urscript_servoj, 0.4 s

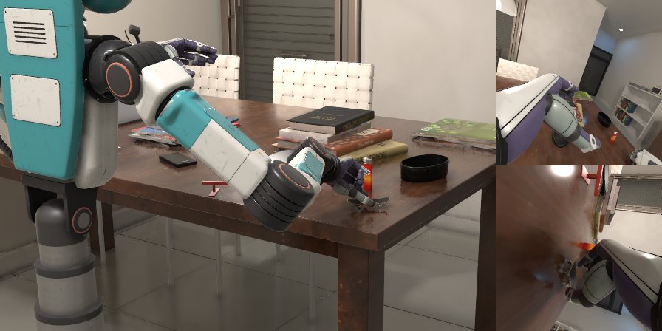R joints 12 55 -22 109 7 -43 -11, 568 -383 24, 53 -61 -59, 75 66 0, 27, tips 15 15 122, 15 79 123, 6 36 87, -8 31 79, -18 32 71. L joints 33 34 -14 127 -130 53 -115, 540 69 308, 24 -88 -40, -94 -12 -31, 93, tips 15 10 122, 21 -103 119, 4 -105 123, -13 -106 119, -28 -101 98. Torso joints 328. Camera -1027 -1271 611, 76 59 -27, 60 -80 -3
servoj([0.2102, 0.9530, -0.3764, 1.9053, 0.1148, -0.7497, -0.1993]) # right
rq_move(180) # right
set_thumb([0.015, 0.015, 0.122]) # right
set_index([0.015, 0.079, 0.123]) # right
set_middle([0.006, 0.036, 0.087]) # right
set_ring([-0.008, 0.031, 0.079]) # right
set_little([-0.018, 0.032, 0.071]) # right
servoj([0.5802, 0.5900, -0.2462, 2.2207, -2.2630, 0.9223, -2.0096]) # left
rq_move(0) # left
set_thumb([0.015, 0.010, 0.122]) # left
set_index([0.021, -0.103, 0.119]) # left
set_middle([0.004, -0.105, 0.123]) # left
set_ring([-0.013, -0.106, 0.119]) # left
set_little([-0.028, -0.101, 0.098]) # left
set_torso([0.328])

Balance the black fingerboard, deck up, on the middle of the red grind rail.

servoj([0.2086, 0.9419, -0.3801, 1.8833, 0.1030, -0.7305, -0.2001]) # right
rq_move(181) # right
set_middle([0.007, 0.036, 0.087]) # right
set_ring([-0.008, 0.031, 0.078]) # right
